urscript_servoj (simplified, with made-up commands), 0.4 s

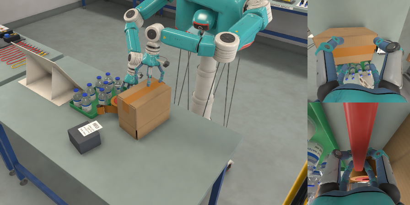R joints 55 28 -80 77 45 -55 11, 513 -116 73, 35 11 -93, 44 86 26, 27, tips 0 -20 122, 20 0 122, 0 20 122, -21 0 122. L joints 74 31 -63 82 69 -91 -65, 539 111 310, 18 2 -98, 59 80 12, 90, tips 0 52 123, 52 0 123, 0 -52 123, -51 0 123. Torso joints 643. Base. Camera 1154 938 969, -49 -62 -61, -79 61 1
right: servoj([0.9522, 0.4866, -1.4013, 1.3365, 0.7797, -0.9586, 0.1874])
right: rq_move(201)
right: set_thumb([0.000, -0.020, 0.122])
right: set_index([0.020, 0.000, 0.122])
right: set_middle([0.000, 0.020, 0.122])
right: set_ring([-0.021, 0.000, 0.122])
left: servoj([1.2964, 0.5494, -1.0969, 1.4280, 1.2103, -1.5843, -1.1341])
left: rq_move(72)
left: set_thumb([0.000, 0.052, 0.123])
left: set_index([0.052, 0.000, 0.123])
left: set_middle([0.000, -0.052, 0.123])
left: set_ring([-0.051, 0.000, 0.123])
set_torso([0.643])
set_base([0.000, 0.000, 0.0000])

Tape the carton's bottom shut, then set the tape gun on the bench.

right: servoj([0.9349, 0.4776, -1.4040, 1.3175, 0.7525, -0.9320, 0.1935])
right: rq_move(231)
right: set_thumb([-0.001, 0.003, 0.109])
right: set_index([-0.014, 0.008, 0.098])
right: set_middle([-0.005, -0.022, 0.083])
right: set_ring([0.020, 0.006, 0.085])
left: servoj([1.2955, 0.5500, -1.0967, 1.4290, 1.2103, -1.5838, -1.1340])
left: set_ring([-0.052, 0.000, 0.123])
set_base([0.000, 0.000, 0.0001])
